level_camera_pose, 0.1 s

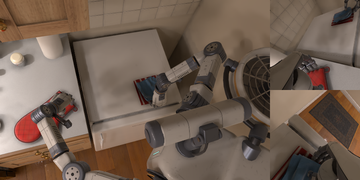R 285 1209 449, -17 89 43, 30 46 -83, 28, tips 15 25 124, 21 68 125, 4 68 125, -13 69 122, -27 71 109. L -177 1097 324, 0 100 -1, -44 -1 -90, 48, tips 15 -16 124, 21 -78 125, 4 -79 126, -13 -79 121, -28 -81 109. Camera 1252, 13 92 37, 99 -14 0
R571802362483589543530546417028t500500500i500500500m500500500r500500500l500500500 L456774331500600499456499410048t500500500i500500500m500500500r500500500l500500500

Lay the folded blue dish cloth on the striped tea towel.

R571801362483589543530546417029
